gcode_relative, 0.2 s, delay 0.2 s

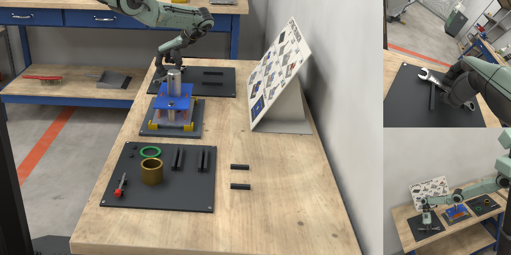R 406 519 883, -3 0 -100, -92 40 3, 28, tips 19 33 148, 31 79 150, 8 80 149, -13 48 80. Base. Camera 643 -1076 1512, -8 88 -47, 100 10 1

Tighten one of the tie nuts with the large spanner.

G91 G1 X0.0 Y0.0 Z0.0 A0.0 B0.0 C0.0 S18.4
M100 (thumb) 0.0 1.5 0.0
M100 (index) 0.0 -2.0 0.0
M100 (middle) 0.0 -1.5 0.0
